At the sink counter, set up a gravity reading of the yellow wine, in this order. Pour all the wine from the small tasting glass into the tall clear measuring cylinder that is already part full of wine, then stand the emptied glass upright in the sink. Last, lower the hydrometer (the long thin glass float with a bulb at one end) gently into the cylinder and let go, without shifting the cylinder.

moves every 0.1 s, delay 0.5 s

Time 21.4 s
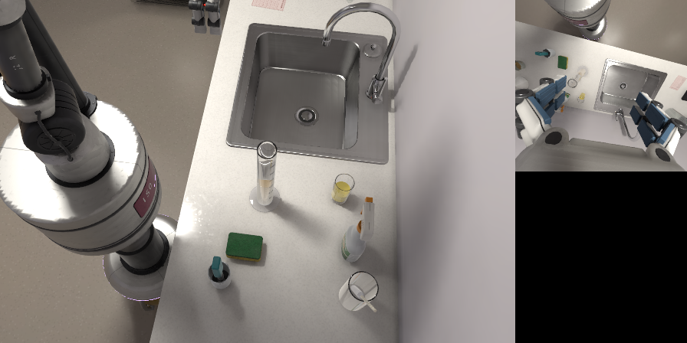C563 R484635409500600499514501599120e409584376

hold
R502502500500499501500
R506506500499497501500
R513512500498494503500
R519517499496490504500
R523523498495487506500
R525528498495484506500
R526531498494482506500
R525531498494482505500
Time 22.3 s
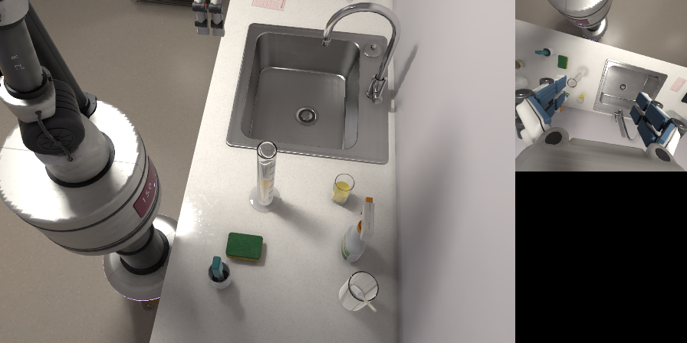C563 R485637409499600499511502599120e410584377

R524531498494482504500
R523531498494482504500
R521530499494482504500
R521530499494482504500
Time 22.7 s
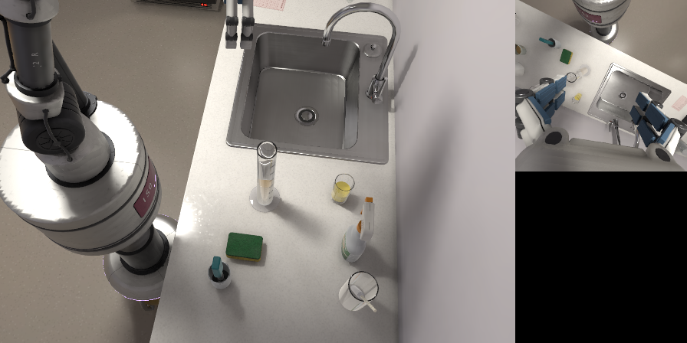C563 R495647409491599491491508599120e422587382

R521530498494482504500
R521531498495481504500
R521531498495482504500
R520530498495482504500
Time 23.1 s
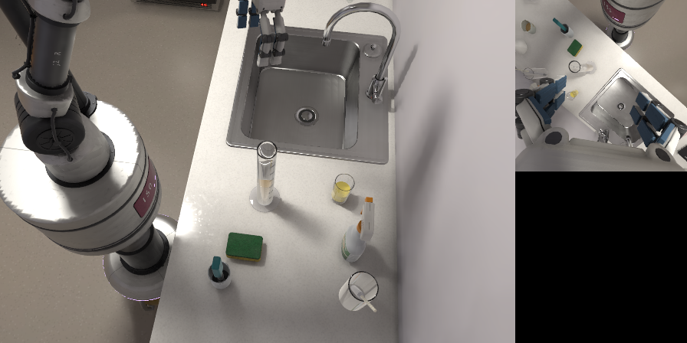C563 R505660408488597479464515592120e435592388

R521530499494482504500
R520529499494482503500
R521530498494481503500
R521529498495481504500
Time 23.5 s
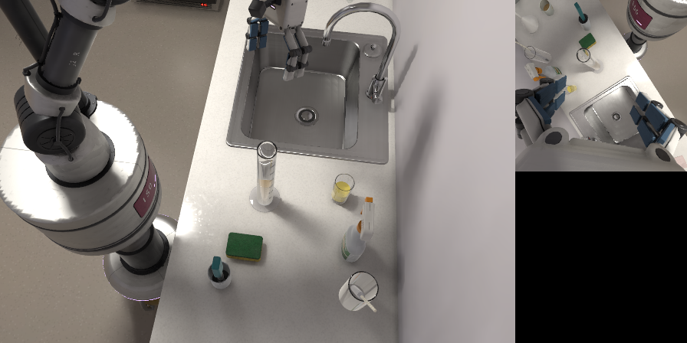C563 R513673408489594468440519577120e445599393

R520529498495482504500
R520530498495482504472
R520530498494482504500
R520530498494481504500
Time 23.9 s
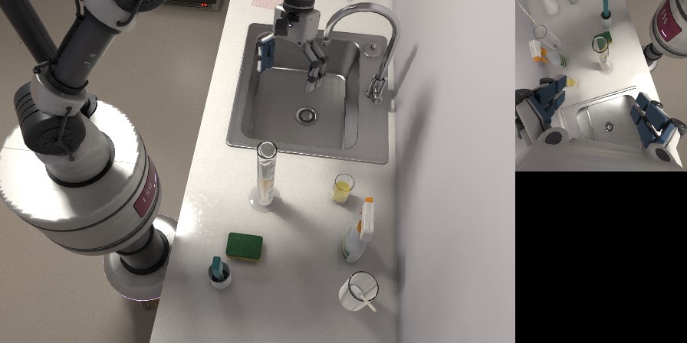C563 R522686407493590458420520557120e454607398

R520530499495481504500
R520530499495482504500
R520531497494482504500
R521532497494482504500
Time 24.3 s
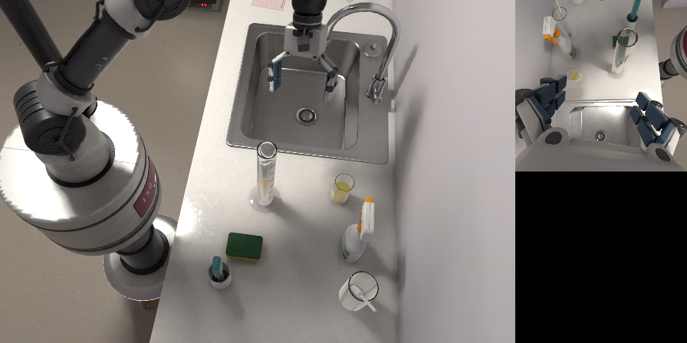C563 R530698406499587450407518532118e460616402

R522533496495481504500
R522534495495481505500
R523537491495482505500
R524541486495484504500
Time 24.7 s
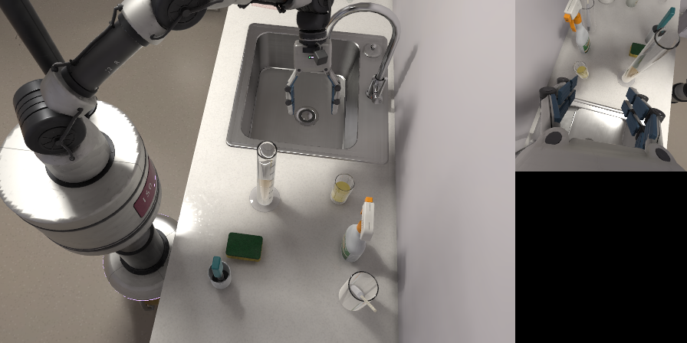C563 R538711405508582444401513505092e466625406

R521541481496488502500
R515537478
R509528479500498500500
R505520483
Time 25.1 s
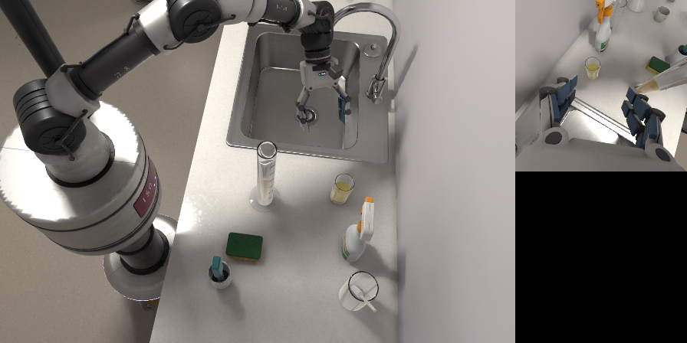C563 R547725403517579441403505478092e471635408

R503510491
R501504497500500499500
R500500500
hold
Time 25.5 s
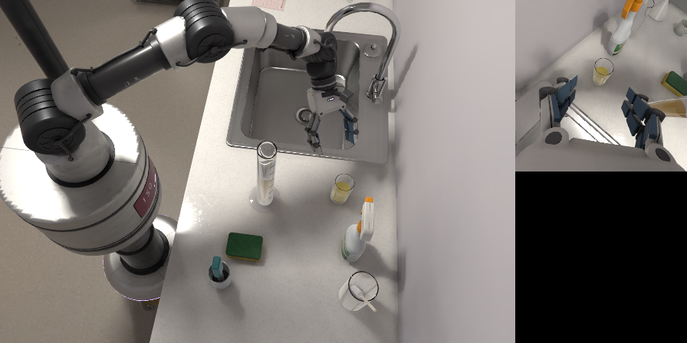C563 R555741396523576440407500464092e476648407

hold
R501504496
R503509492
R505517485
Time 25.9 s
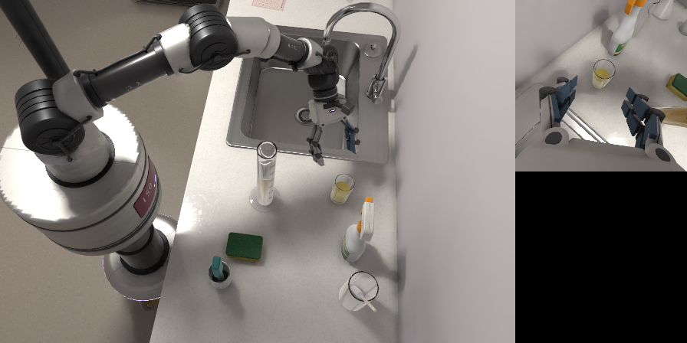C563 R556745392523576440407500464092e478651404

R507524480
R509530476
R510533475
R509529477
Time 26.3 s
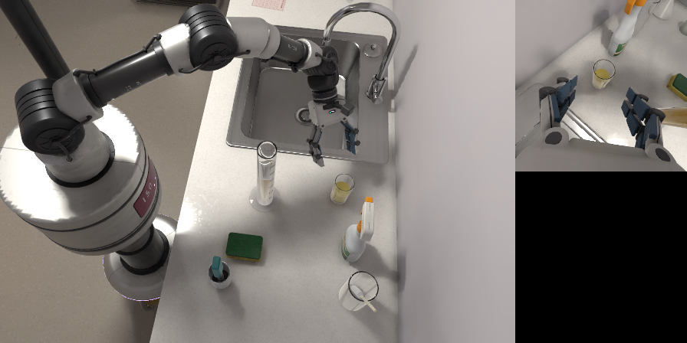C563 R556746391524576440407500464092e478651404

R507523481500500500480
R505517486
R504512491
R502506495
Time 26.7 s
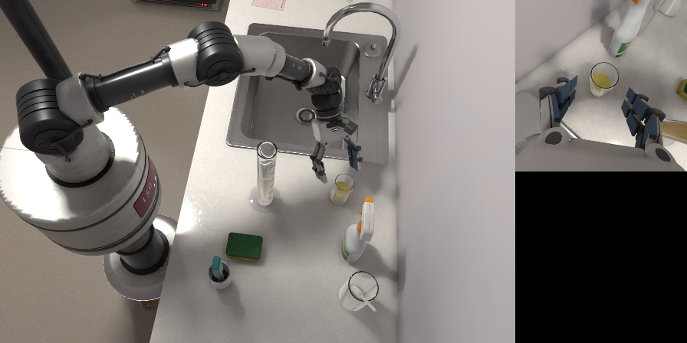C563 R559756383523576440407500464092e481658401

hold
R500500500
R500500501500500499466
hold
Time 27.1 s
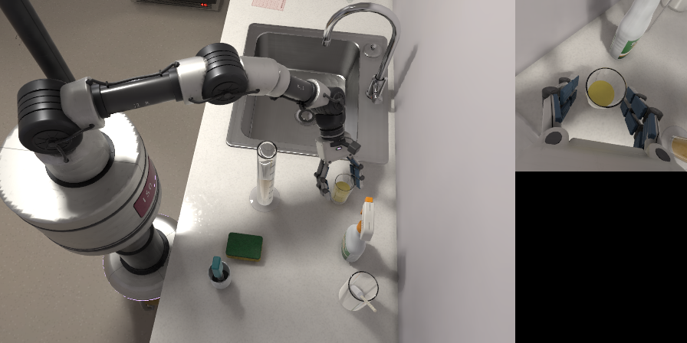C563 R562765375523577440407500464084e484668396

hold
hold
hold
hold
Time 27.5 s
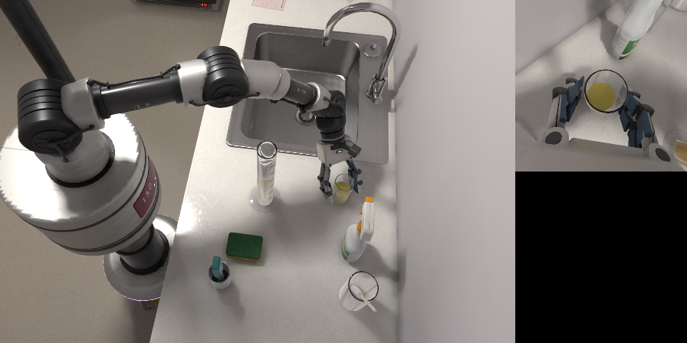C563 R562766374523576440407500464072e484670395

hold
hold
hold
hold
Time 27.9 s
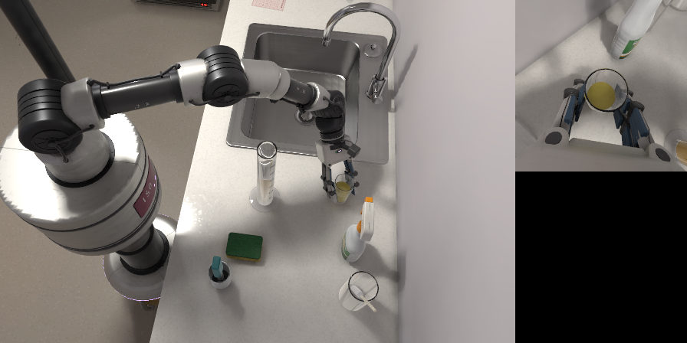C563 R562767375524576440407501464050e484669395

R501494500
R501487500
R501475500
R498468500500501501500
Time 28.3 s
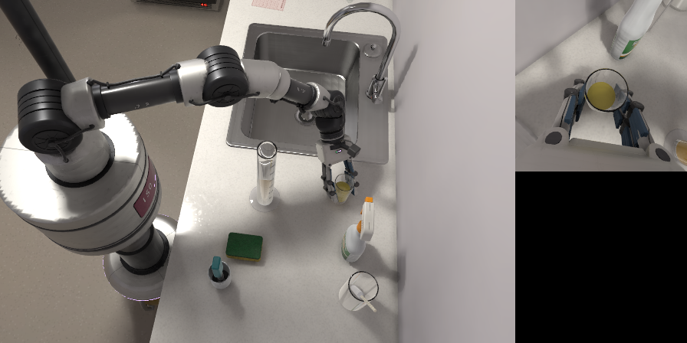C563 R562767375524576440407501464050e484669395

R496464502500505501500
R494467503499508501500
R494475503499508501500
R496483503499506500500
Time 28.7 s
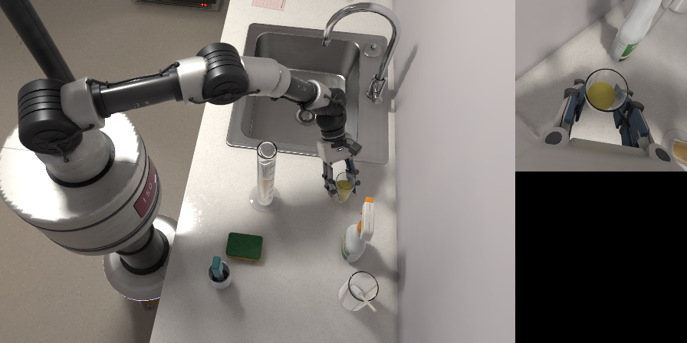C563 R563763375524576440407501464049e484667395

R497492501
R499497500500501500500
hold
hold
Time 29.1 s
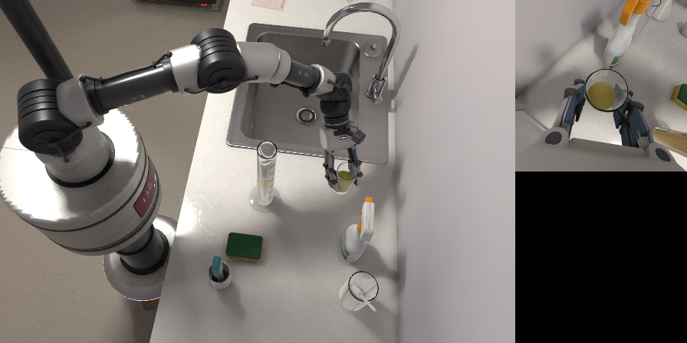C563 R561749375519576438404500471049e483658396

hold
R499495501499502500500
R497491502499504500500
R494485503499507501500
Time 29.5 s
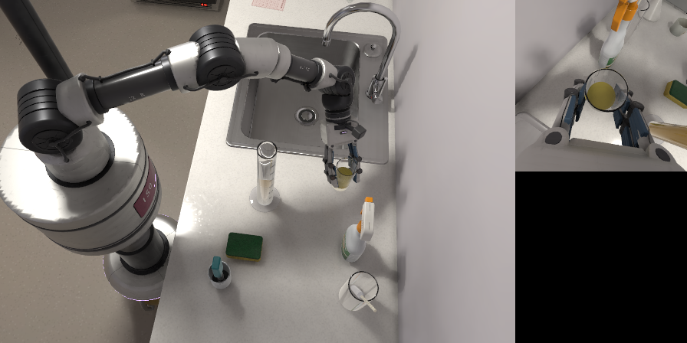C563 R560746376516576437403499475049e482656396

R490479504499511501500
R487471505499515501500
R484465506499517502500
R481462506499518502500
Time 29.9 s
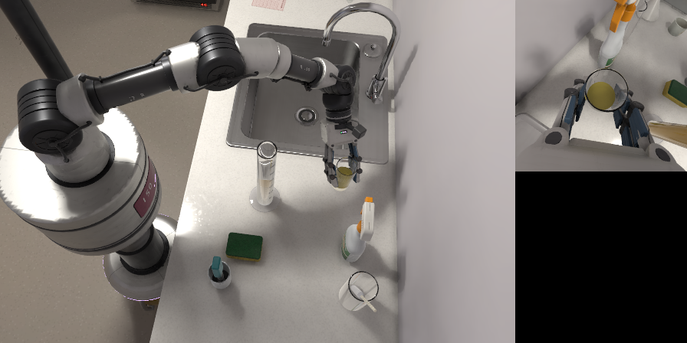C563 R560745376515576436403499477049e482657396

R479461506499519502500
R477461505499520502500
R477461503499520502500
R478463501499520501500
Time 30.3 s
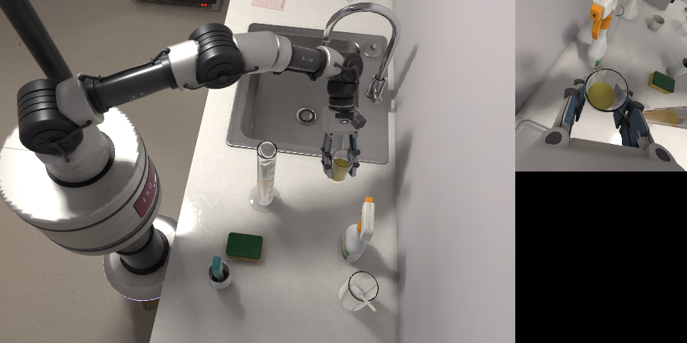C563 R555736378502575434400498494049e482656397

R479466500500520499500
R482474498500518495500
R486481495501514491500
R487489493502510488500
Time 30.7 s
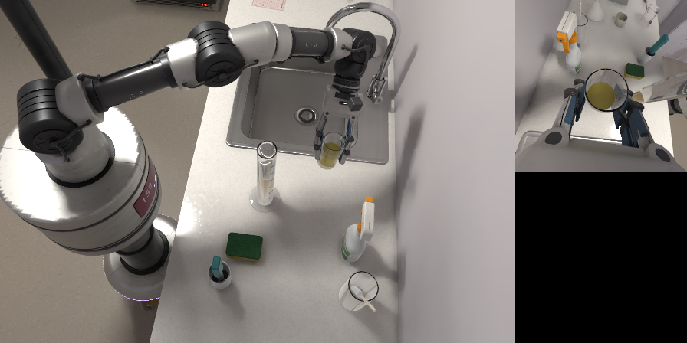C563 R547720380483575436402495521049e482655397

R487493493502507487500
R486496493502506486500
R485497494502506486500
R487497495502505487500
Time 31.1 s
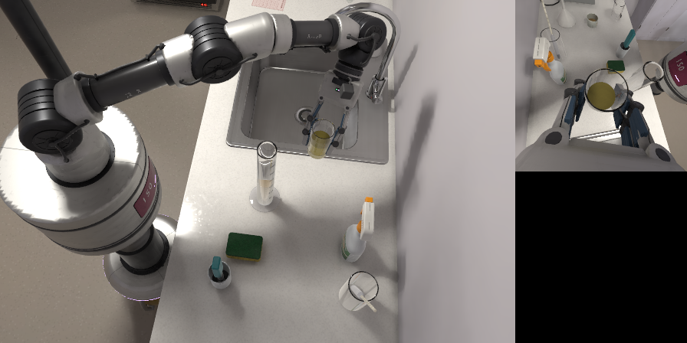C563 R539707380470576442411500546049e481649395

R490496495502504489500
R494496497501503492500
R496497498500503495500
hold
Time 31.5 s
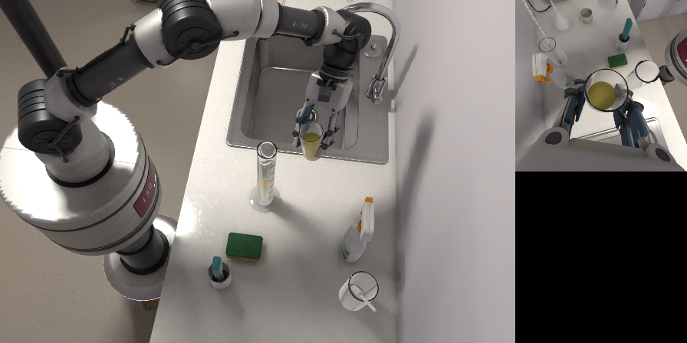C563 R534705377480582447418515555049e473628391

R500499500500500499500
R500500500
hold
hold
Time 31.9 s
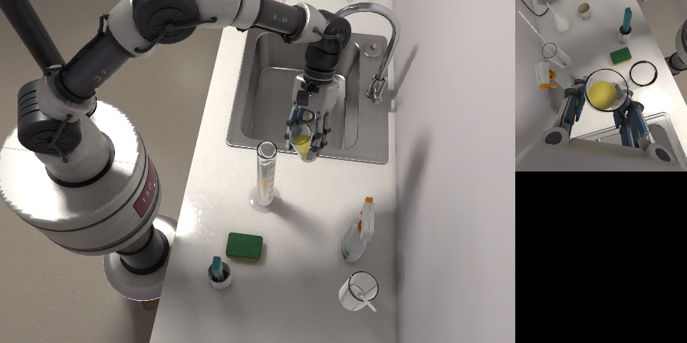C563 R530704375490586450424526560049e465615389

R499499499500501497500
R499499499500503494500
R497498498501504490500
R497498497500504487500
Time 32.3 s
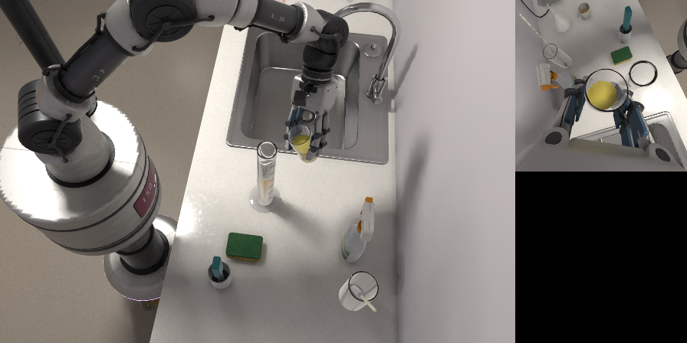C563 R530704375491586450425527560049e464614388

R496498496500505484500
R494498497500506482500
R494497497499506481500
R494497497498506481500
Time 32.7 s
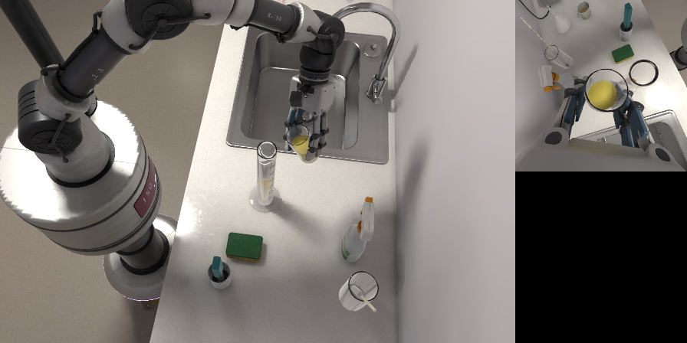C563 R530704375494586450428531562049e463613388

R495497498498506482500
R496498498498505484500
R496497498498505485500
R497497498498504486500
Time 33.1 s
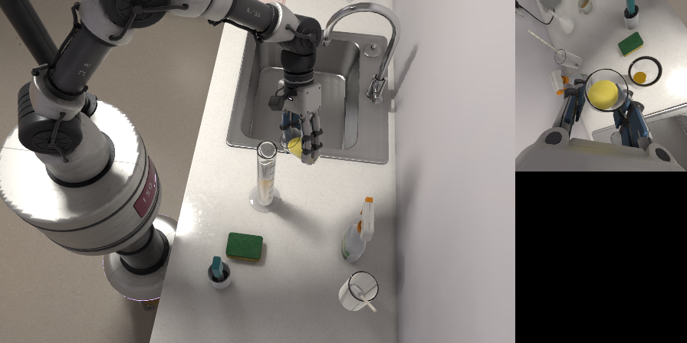C563 R528704373512586450443547567049e455605387

R498496499499503487500
R498496499499503489500
R498497499498502490500
R499498499498502491500
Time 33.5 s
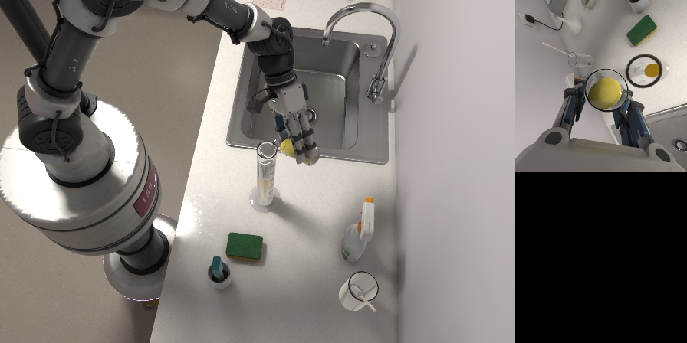C563 R526703372529579446461561569049e448600387

R498498499498502492500
R498497499498502492500
R498497500498502492500
R498496500498502492500
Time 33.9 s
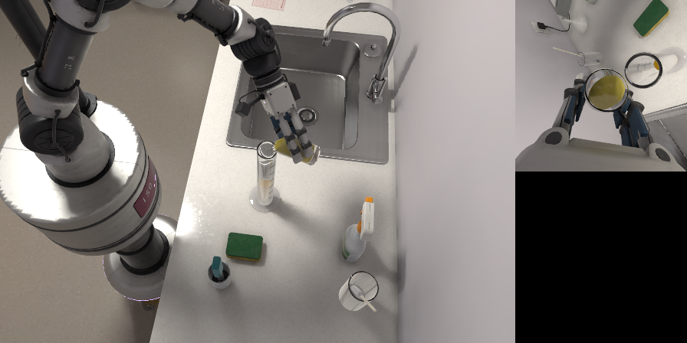C563 R525701371540572443476568569049e445597388

R498497500498501492500
R498497499498501492500
R498497499498501492500
R499497500498501492500
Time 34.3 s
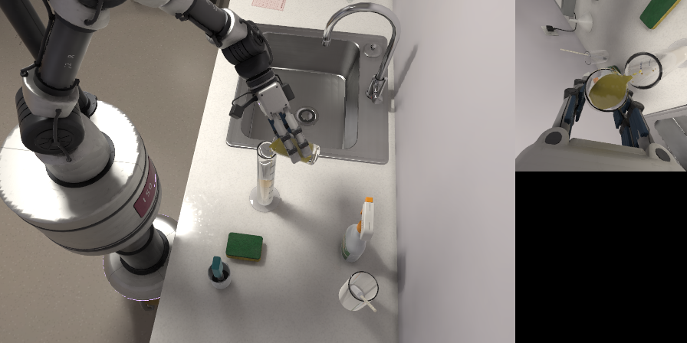C563 R525701371547565440487572568049e444597389

R498497500498501492500
R498497501498501492500
R498497500498501491500
R498497501498501491500
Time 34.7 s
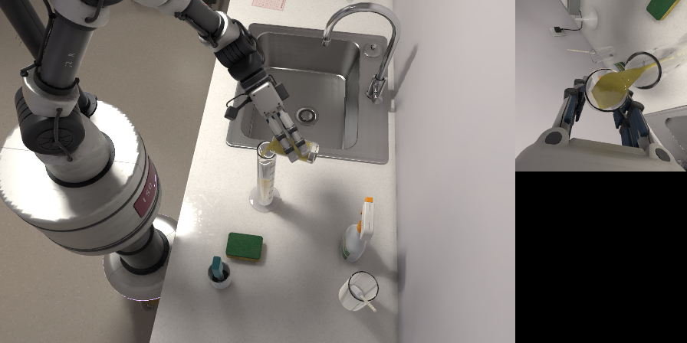C563 R524699371553557437497575566049e443597390

R497497501498501491500
R497496500497501490500
R496495500497500488500
R496495501497500488500
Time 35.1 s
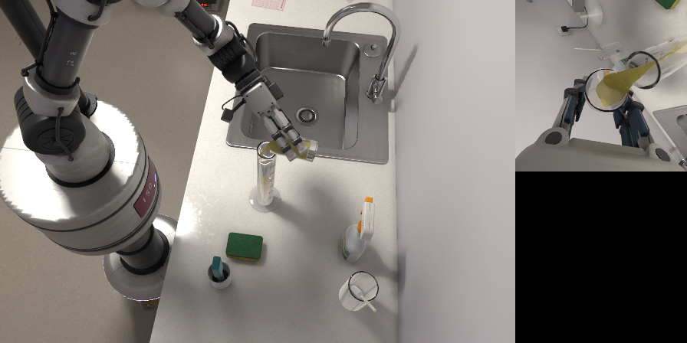C563 R524698371558549435507576564049e444598392

R495495501496500487500
R495495501496501488500
R495496501497501489500
R496497501497500490500
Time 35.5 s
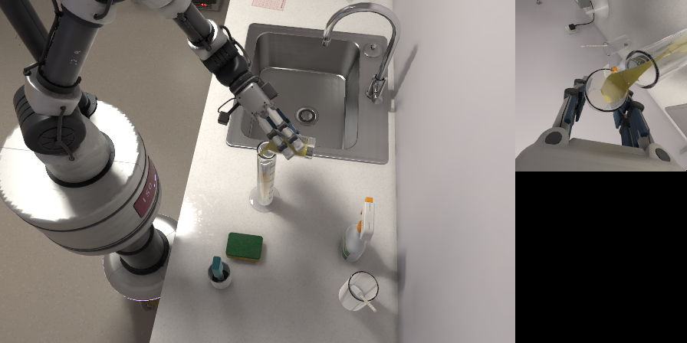C563 R522697371564538433519577561049e445600395

R496497500498500492500
R497498501498500494500
R499498501499500496500
R499500500499500498500
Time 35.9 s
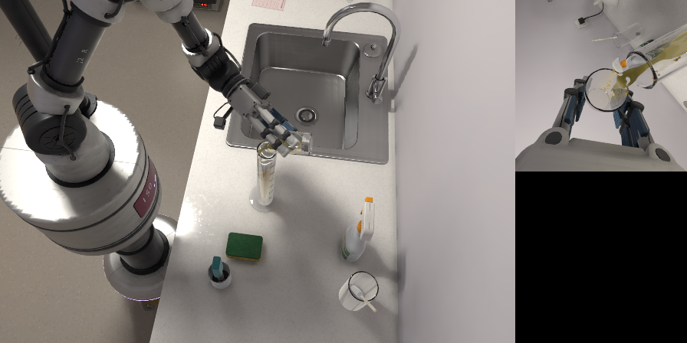C563 R521695371569523431533575558049e448603399

hold
hold
R500499500
hold
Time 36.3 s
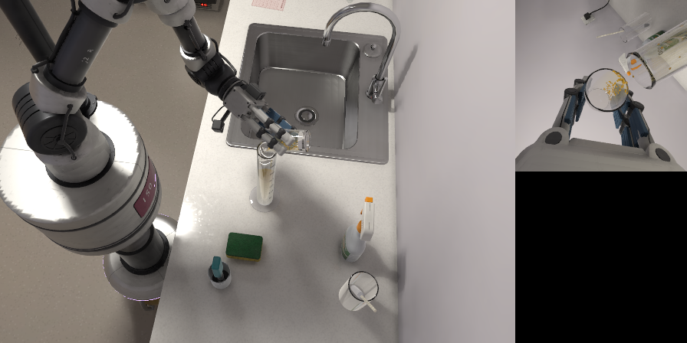C563 R519694372571513431540573556049e451606402

hold
R500500500500500499500
hold
hold
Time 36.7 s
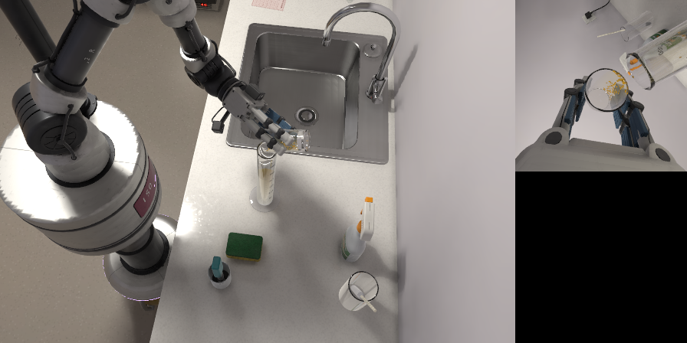C563 R519694372571512431541572555049e451607403

hold
hold
hold
hold
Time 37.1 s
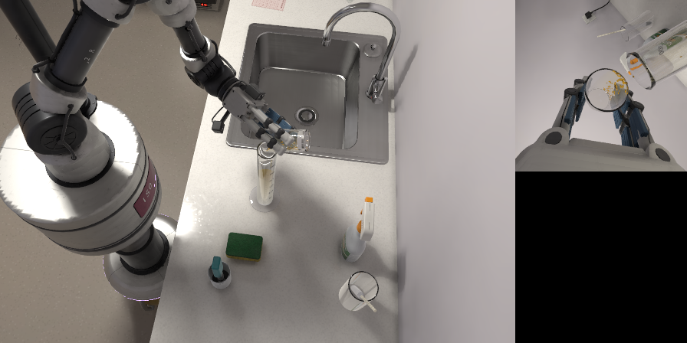C563 R519694372571512431542572555049e451607403

hold
hold
hold
hold
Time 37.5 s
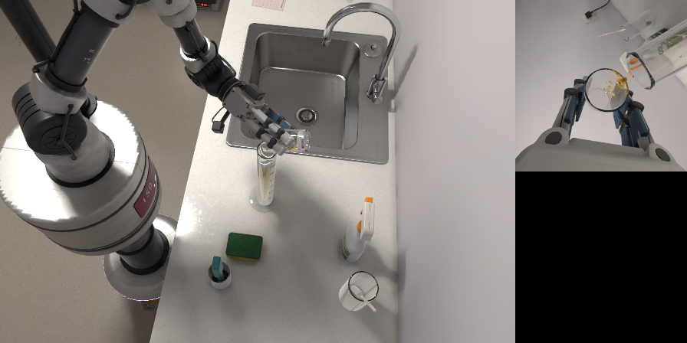C563 R519694372571512431542572555049e451607403

hold
R501500500501500503500
R502501499502500506500
R504503498503500510500
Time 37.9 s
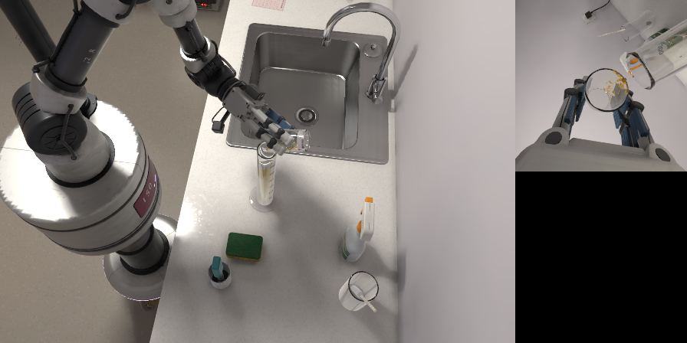C563 R519694372571512431542572555049e451607403

R506504498503500514500
R507505499504500518500
R507506499506500520500
R507506499506499521500
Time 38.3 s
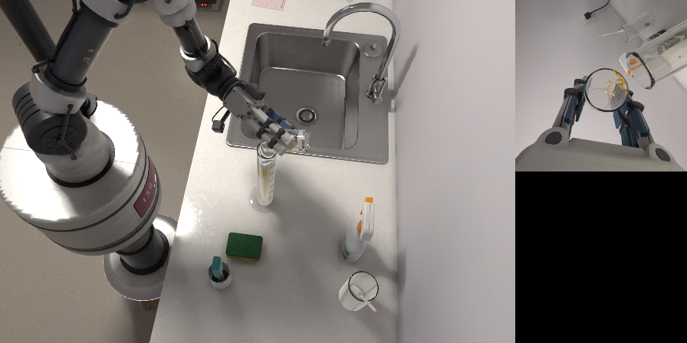C563 R519694372571514431540573556049e451607402

R506505499506498522500
R505503500505497521500
R506501501504496520500
R510500504502494519500
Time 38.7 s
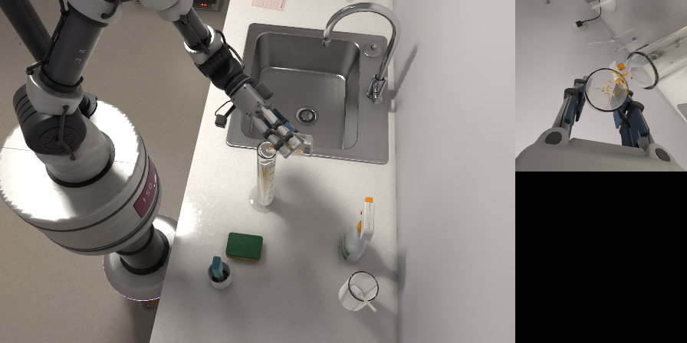C563 R522696371565533432523577559049e447602398

R514500507500491518500
R516502511497489517500
R516505513496487516500
R514508515494485516500
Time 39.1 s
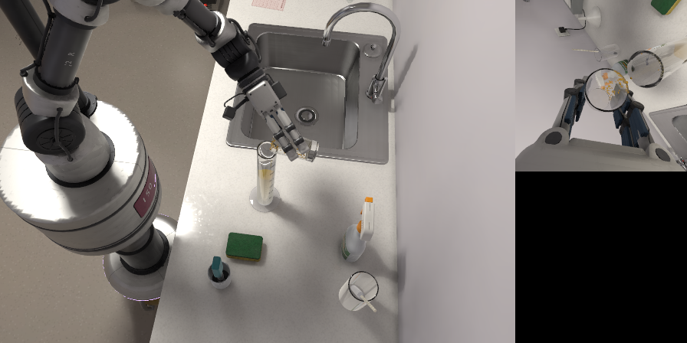C563 R524698371553557437498575566049e443597391

R512511516493484515500
R509514517493484514500
R508516518493483513500
R507517518492483513500
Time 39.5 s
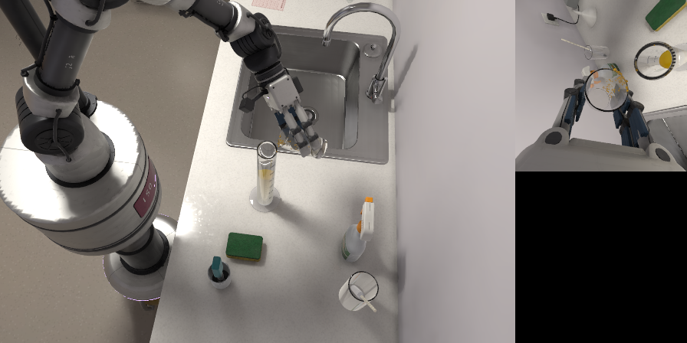C563 R530699374544569442470572563049e444598389

R507519519492483513500
R507519520492483512500
R507520521492482511500
R506521521492482510500
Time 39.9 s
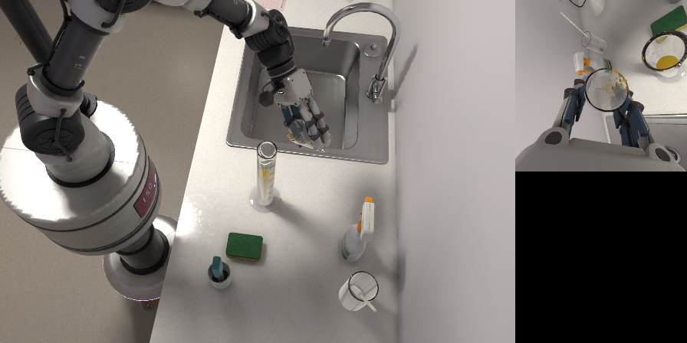C563 R534704381541573445442568546049e450602392

R506521522492481510500
R506522523492481510500
R506522524492481509500
R507521524492481508500
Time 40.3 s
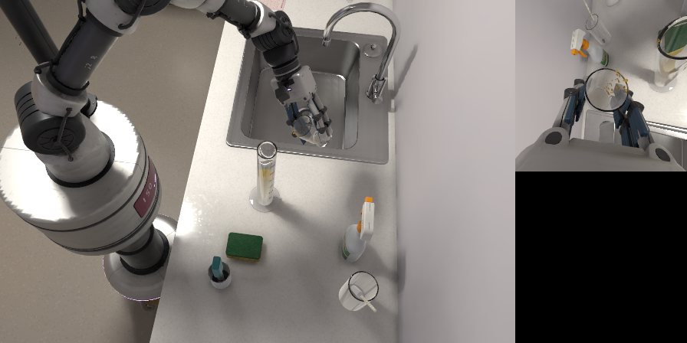C563 R537712389541574447422559521049e455608397

R507521524492480507500
R507522525492480507500
R507523526492480507500
R508523527493479506500
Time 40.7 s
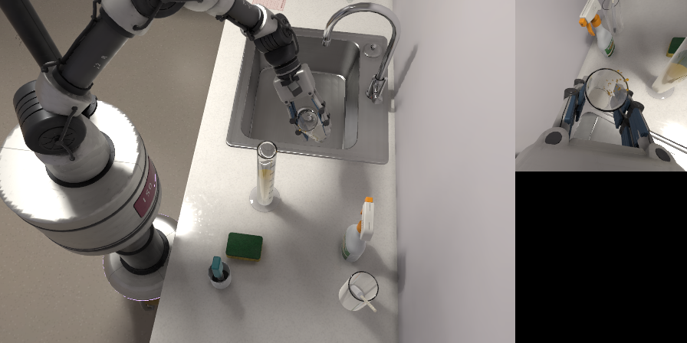C563 R539721398544574449412547492049e459615403

R508524527494479506500
R508524528494479505500
R509523528494479505500
R509524529494478504500
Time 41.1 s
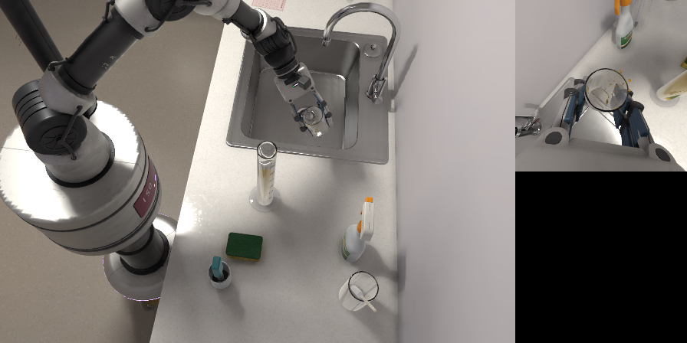C563 R542731408550573454414535462049e462622409

R509524530494479504500
R508526530494478504500
R508527530495478504500
R508530529495478503500
